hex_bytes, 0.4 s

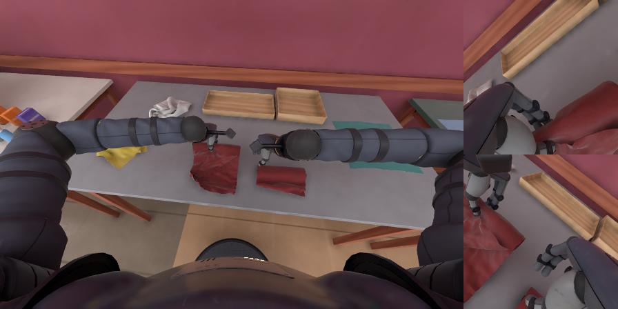R 98 462 318, -17 99 -2, -15 0 99, 34, tips 15 22 125, 24 71 125, 6 72 126, -10 40 66, -21 39 60. L -79 498 408, 0 100 1, -11 1 -99, 14, tips 14 -22 125, 25 -51 126, 7 -53 126, -10 -43 56, -22 -42 51. Base. Head 0 54. Camera 584, 0 81 58, 100 0 0

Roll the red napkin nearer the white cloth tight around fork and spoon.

77C9267867FF8137FFA568008008008008008008008008008008008008008008007F66DF61084F7F9800FEB800800800800800800800800800800800800800800800800800800800800
